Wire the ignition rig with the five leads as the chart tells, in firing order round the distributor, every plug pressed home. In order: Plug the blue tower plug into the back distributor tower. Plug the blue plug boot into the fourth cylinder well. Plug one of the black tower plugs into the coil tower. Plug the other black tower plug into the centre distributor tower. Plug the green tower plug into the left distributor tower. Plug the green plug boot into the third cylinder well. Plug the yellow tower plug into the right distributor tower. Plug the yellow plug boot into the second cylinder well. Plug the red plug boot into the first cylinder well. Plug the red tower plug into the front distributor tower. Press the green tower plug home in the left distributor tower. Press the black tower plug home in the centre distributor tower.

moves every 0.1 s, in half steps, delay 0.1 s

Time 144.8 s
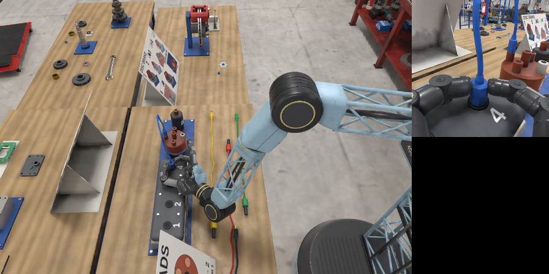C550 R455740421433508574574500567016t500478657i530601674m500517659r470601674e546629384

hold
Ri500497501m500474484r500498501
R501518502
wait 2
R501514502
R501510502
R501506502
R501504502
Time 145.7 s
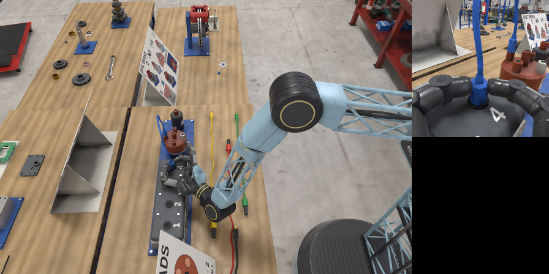C550 R455740421433509574574500567016t500478657i530595676m500517659r470597676e546629385

R499500502
R499498502
hold
hold
R499496502
R501492502
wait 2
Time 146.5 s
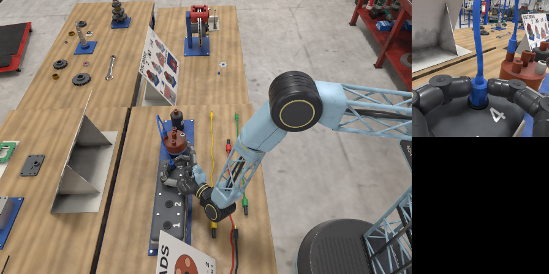C550 R455740420433509574574499567016t500478657i530595676m500517659r470597676e546628384

R501496502t500512494m500480489
R501498502t500504498m500493497
R502494499t500499500m500499500
R505490494m500501500
R509484489t500499500
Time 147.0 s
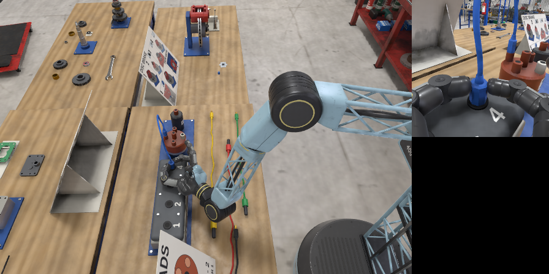C550 R456739420433508574574499567019t500476657i530595676m500518660r470597676e546627384

R514482483
R519482480t500497500i500507497m500504500r500506497
R520480477t500495500i500518490m500507500r500516491
R522478475t500496500i500520488r500516490
R520478477i500518488m500504501r500513491
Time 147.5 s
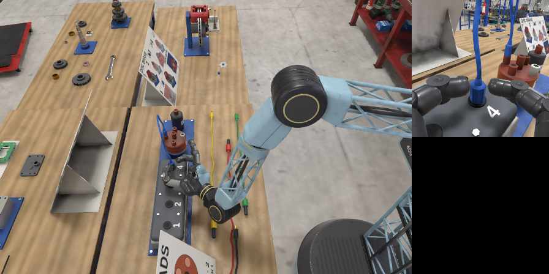C550 R459735417433509574574499567024t500474657i530602673m500521659r470604673e547622383

R513486486i500513490r500506495
Ri500509493r500508494
Rt500500501i500506495r500507495
Rr500506495
R502496499499498498500m500499500r500509492
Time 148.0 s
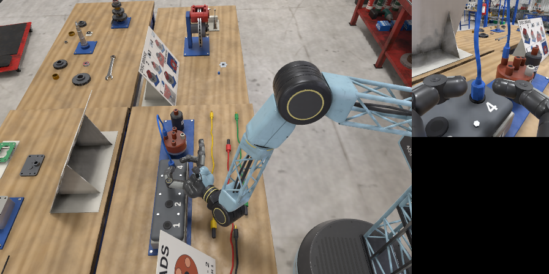C550 R462732413433509574574499567030t500472657i530623658m500525660r470616665e548619382

R514486490494490493500t500503499i500499501m500496498r500506494
R530476481486480487500t500502500i500501499m500499500r500506495
R538468474483472484500
R540470474485470484500
R536474475486470481500
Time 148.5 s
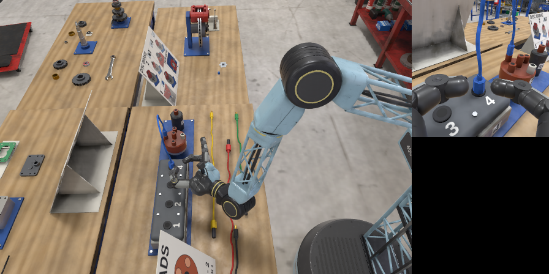C550 R467728410426519565566499575027t500474658i530624657m500523660r470625657e552606385

R536476475486470481500
R534478475486470481500
R534484473487470479500
R530488474489470478500
R527490473490470480500
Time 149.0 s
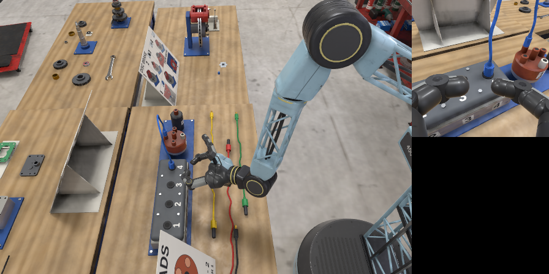C550 R476723402417538541544500590027t500474658i530625657m500524660r470625657e562586393

R528494475492470479500
R528498475493468477500
R527500473493468477500
R526500476496468478500
R524500474496468478500
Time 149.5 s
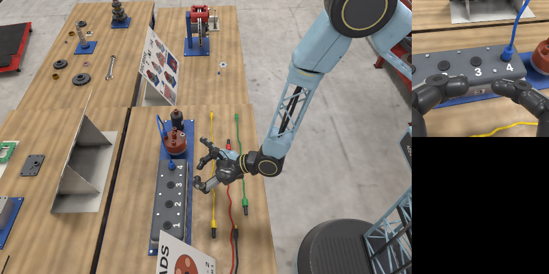C550 R484722394419556514517500599027t500474658i530625657m500524660r470625657e573572402

R524502474498468478500
R524502474500468477500
R524502474500468477500
R524504474500468479500
R522504475502466479500
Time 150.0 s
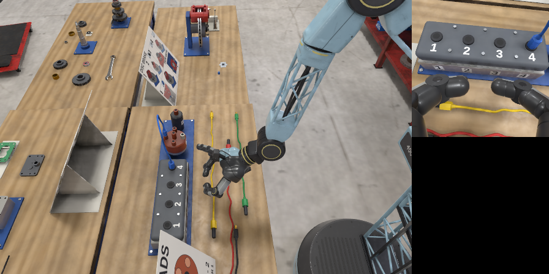C550 R490723388428570495492500600027t500474658i530625657m500524660r470625657e579567407

R522506475504466478500
R518508476504468480500
R519510473504468480500
R518510476506468479500
R518510476507468481500
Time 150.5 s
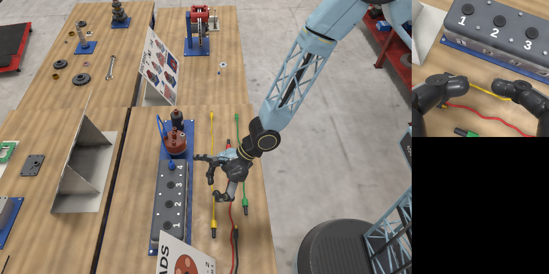C550 R496726380448582479462500593027t500474658i530625657m500524660r470625657e584567416

R517510474509468481500
R518510476509470483500
R518508476509470483500
R518510478512468484500
R517512478512468484500
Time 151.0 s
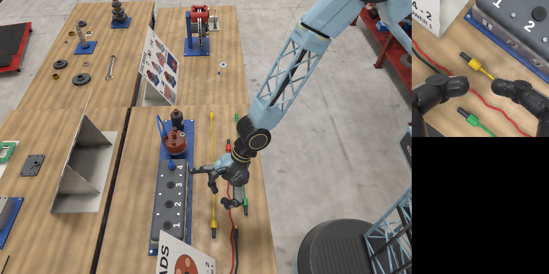C550 R501728375465590475441500580027t500474658i530625657m500524660r470625657e583569419

R514516477514470483500e479518494
R513520475514470485500
R514522477515470487500
R516524476515468487500
R514526477517468489500
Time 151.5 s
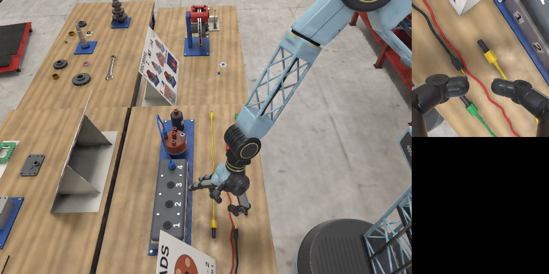C550 R506733368486597480419500559027t500474658i530625657m500524660r470625657e577574415

R515532479518470490500
R515536479518470490500
R515536479518470490500
R515538479519470492500
R514538477519468494500
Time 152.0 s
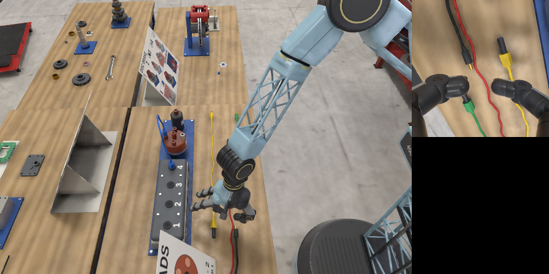C550 R510741364497600491407501536027t500474658i530625657m500524660r470625657e570578405

R517540478520468496500
R515542481520470498500
R514540483518474499500
R512534484514476498500e478520446
R507524488512482499500
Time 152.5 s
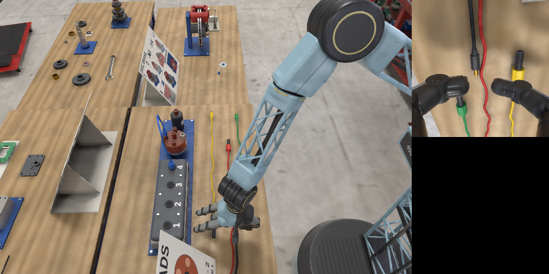C550 R514753359501600509400500508027t500474658i530625657m500524660r470625657e561584385

R506518492508488500500
R503510495504494501500
hold
hold
hold
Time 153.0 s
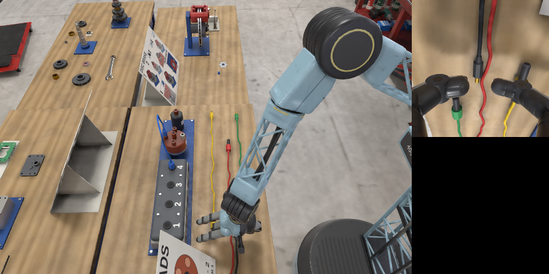C550 R515756357500599514400500500027t500474658i530625657m500524660r470625657e560586381

R502504499
R504510501498502501500
R507518502
R507522504496502499500
R507528502496502499500
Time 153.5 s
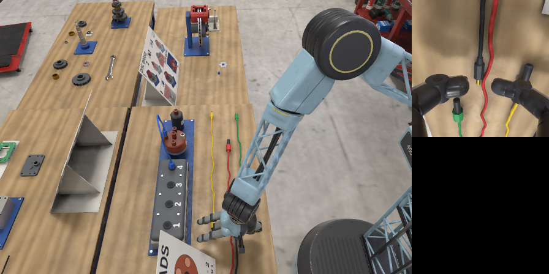C550 R515758358500599513400500501027t500474658i530625657m500524660r470625657e559587381

R505534503496504501500e490524507
R503534503
R501530502
R501520502
R502516501
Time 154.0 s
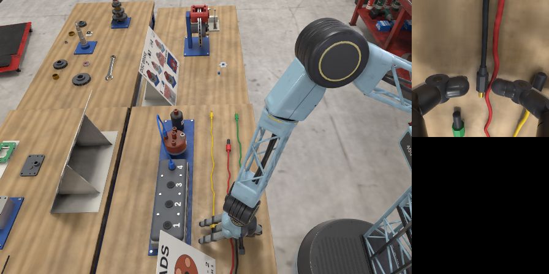C550 R516766358500599510400500503027t500474658i530625657m500524660r470625657e557593381

R501508502
hold
R500500500
hold
Rt500501500m500498500
Rt500504500m500495500
hold
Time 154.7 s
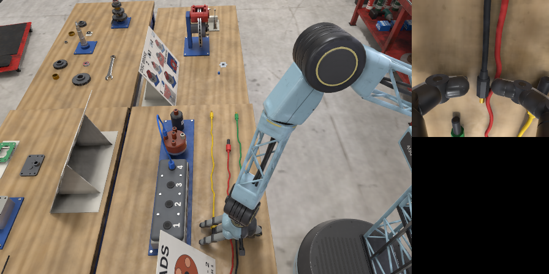C550 R516768358500599510400500503027t500474658i530625657m500524660r470625657e556594381

Rt500504500m500495500
Rt500504500m500495500
Rm500495500
Rt500504500m500495500
Rt500504500m500495500
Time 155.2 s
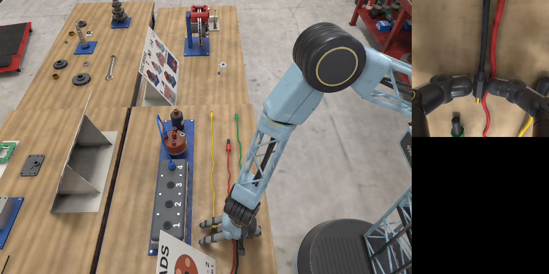C550 R516768358500599510400500503014t500479658i530625657m500516660r470625657e556594381

Rt500500499m500499499
Rt500502498i500498502m500496498r500499501
Rt500503498i500495505m500494497r500496504
Ri500493506r500494505
Ri500493506r500493505
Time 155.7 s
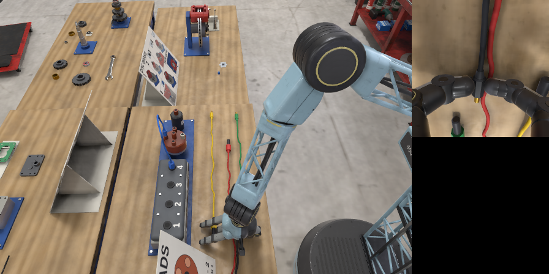C550 R516768358500599510400500503011t500481658i530623658m500514660r470624658e556594381

Ri500494505r500494504
Ri500494505r500493505
Ri500496503r500493505
R500500500i500499501
R500498500r500495503
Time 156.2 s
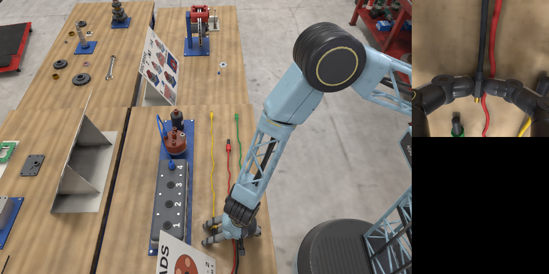C550 R516768358500599510400500503010t500481658i530615666m500513660r470612667e556594381

R501496502
R501492502t500504498m500494498r500497502
R500486500t500505498i500498501m500494497r500496503
R499482498i500497502m500493496r500493504
R500478500t500506497i500496503m500492496r500492504
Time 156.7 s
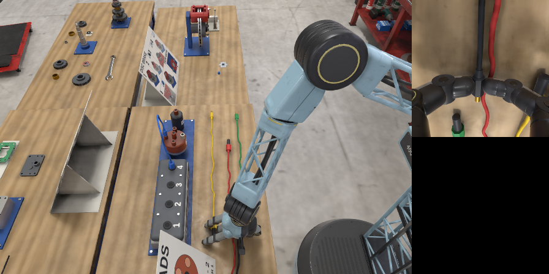C550 R516765358500599510400500503009t500481658i530612667m500513660r470606670e557592381

R500474500
R502470499i500500499r500494503
R501470498
R502472499i500499500r500496502
R500474500i500493504
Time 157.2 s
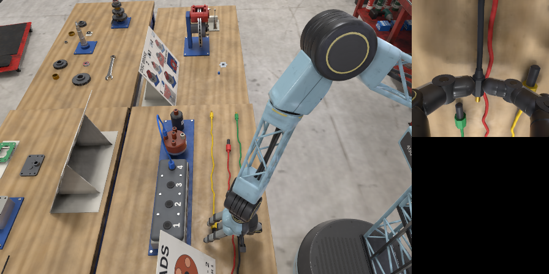C550 R517759358500599510400500503009t500481658i530608670m500513660r470597675e560586382

R501480502
R501488502i500492505r500499501
hold
hold
hold
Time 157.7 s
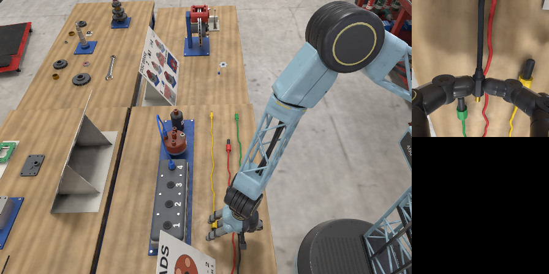C550 R517755358500599510400500503009t500481658i530600674m500513660r470596676e561584383

R500488500t500509495i500502498m500486492r500503498
R500472500500498500500t500512494i500503498m500483490r500504498e511484517
R501454502t500512493m500482489r500505497
R499442504498498499500t500513493i500500499m500481489
R500428506496498499500t500513492i500499500m500480488
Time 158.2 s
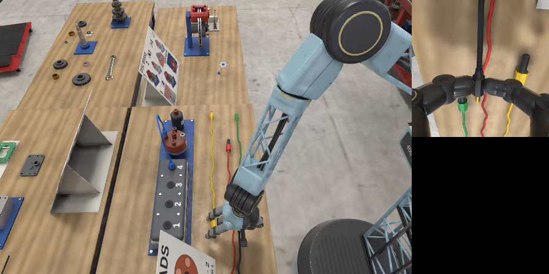C550 R517748359500599510400500502009t500481659i530602673m500513660r470599674e563581386

R498416509494498500500t500514492i500498501
R498410509492498500500t500514491m500479487r500499501
R497410509492500500500
R497412511490500501500t500515491i500498501m500478486r500497501e553454553
R500412513488500501500
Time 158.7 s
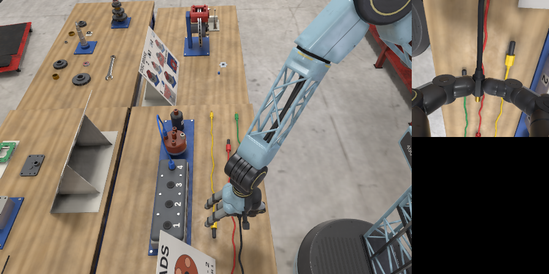C550 R516727360499600505400499501009t500481659i530599674m500513660r470600674e575567395

R499414519486500502500t500516490i500497501m500476485r500497501
R497414524483502505500
R495416531479504508500i500497501r500498501e574458561
R497418540474504512500e580456553
R497422545473504514500e582460553
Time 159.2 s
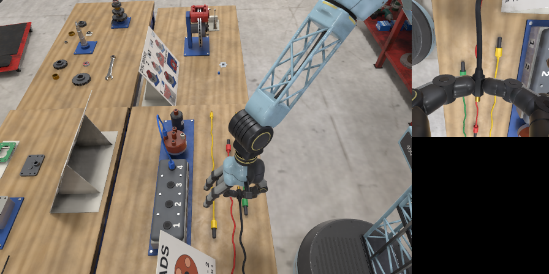C550 R515704366493599491400493502009t500481659i530596676m500513661r470596675e592555408

R495428545472506517500e582468557
R493442548472506517500e573482564
R496452549472504519500e569494569
R496462551472504519500e563506577
R498468555472504519500e561516586
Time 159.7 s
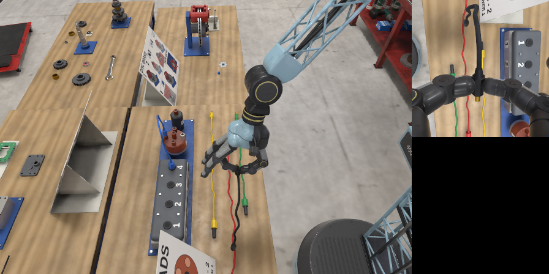C550 R514687378476591467403478510009t500481659i530595676m500513661r470595676e614548425

R494478558470506519500e556530596
R493488562471506521500e554546605
R490496565471506523500
R486500567471508523500
R483502570473510523500
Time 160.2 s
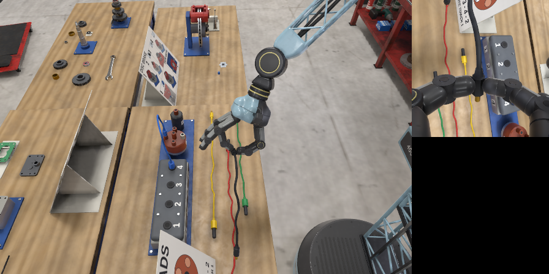C550 R511683393459576449409464521009t500481659i530595676m500513661r470595676e629560452

R482502568475512522500e561602615
R481502568478512523500e562604603
R481502570478514525500e563608592
R478502575478516525500e562610584
R476500574481516527500e559612574
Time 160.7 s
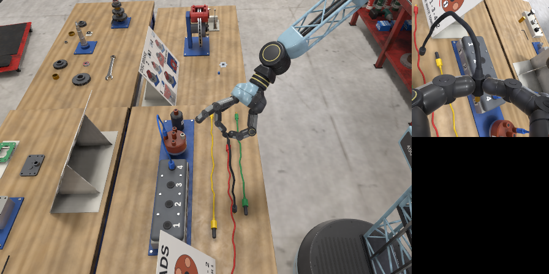C550 R506683409441557443419454537009t500481659i530595676m500513661r470595676e641580472

R473502573483516528500e555616567
R474506573485518527500e553624559
R475506576487520527500e555628552
R475504578489520526500e553634547
R475502572491518526500e549632538
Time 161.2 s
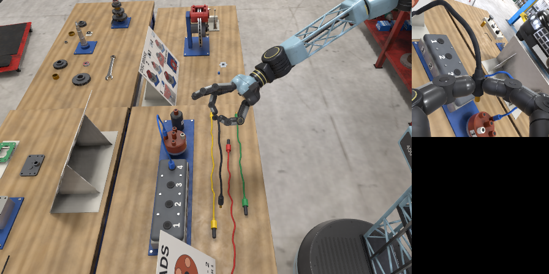C550 R499683429422534447438443554009t500481659i530595676m500513661r470595676e654608488

R477502563494518523500
R481504549495514518500
R486500536498510513500
R490500522498508509500
hold
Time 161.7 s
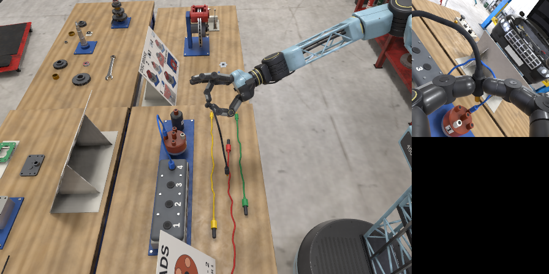C550 R494683443412519455454437563009t500481659i530595676m500513661r470595676e663635494

hold
hold
hold
hold
hold
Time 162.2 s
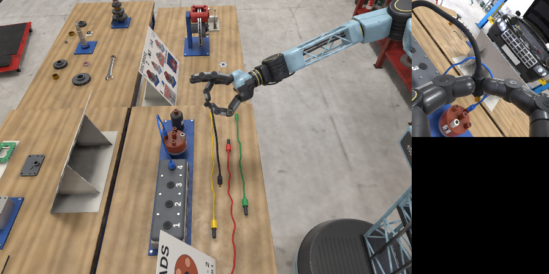C550 R493683443412518457456437564009t500481659i530595676m500513661r470595676e664639495

hold
hold
hold
hold
hold
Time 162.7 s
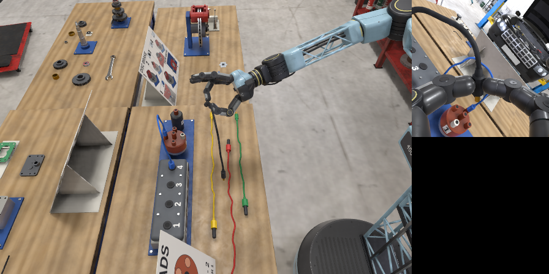C550 R493683443412518457456437564009t500481659i530595676m500513661r470595676e664639495

hold
hold
hold
hold
hold
